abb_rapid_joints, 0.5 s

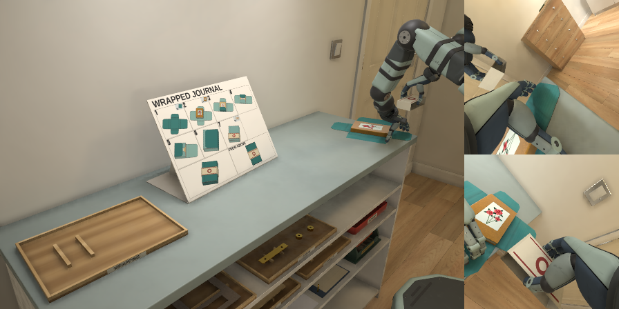R joints 151 29 29 134 39 14 -3, 452 -190 977, 0 0 -100, 100 0 0, 44, tips 12 10 104, 17 71 105, 3 62 105, -10 65 102. L joints 122 -7 10 103 -40 -9 -73, 416 -37 865, -1 -14 -99, 7 99 -14, 81, tips 12 30 90, 18 -107 93, 3 -107 93, -11 -108 90. Torso joints 713. Base. Camera -174 1372 1397, 68 -61 -40, -67 -75 0
T_ROB_R: MoveAbsJ [150.6,28.8,28.5,134.0,38.5,14.4,-3.4], vmax, fine, tool0;
T_ROB_R: g_MoveTo 44.1;
T_ROB_R: Set_thumb [12.4,9.7,104.1];
T_ROB_R: Set_index [17.3,71.0,105.1];
T_ROB_R: Set_middle [3.0,61.9,104.8];
T_ROB_R: Set_ring [-10.4,65.2,102.1];
T_ROB_L: MoveAbsJ [121.8,-6.6,10.4,103.0,-39.8,-9.4,-73.2], vmax, fine, tool0;
T_ROB_L: g_MoveTo 80.6;
T_ROB_L: Set_thumb [12.3,30.2,89.7];
T_ROB_L: Set_index [18.1,-107.0,92.6];
T_ROB_L: Set_middle [3.2,-107.2,93.3];
T_ROB_L: Set_ring [-10.7,-107.7,90.4];
Set_torso [713.2];
Set_base [0.0,0.0,0.0];

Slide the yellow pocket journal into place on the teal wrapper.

T_ROB_R: g_MoveTo 29.1;
T_ROB_R: Set_thumb [12.4,15.7,104.0];
T_ROB_R: Set_index [17.3,69.2,105.2];
T_ROB_R: Set_middle [3.4,59.1,104.8];
T_ROB_R: Set_ring [-10.3,64.6,102.0];
T_ROB_L: MoveAbsJ [121.8,-6.7,10.6,104.0,-39.8,-8.4,-73.6], vmax, fine, tool0;
T_ROB_L: Set_thumb [13.5,29.0,90.8];
T_ROB_L: Set_index [18.1,-104.0,94.6];
T_ROB_L: Set_middle [3.9,-106.8,93.7];
T_ROB_L: Set_ring [-10.7,-105.7,91.4];
Set_base [0.0,-0.2,0.0];
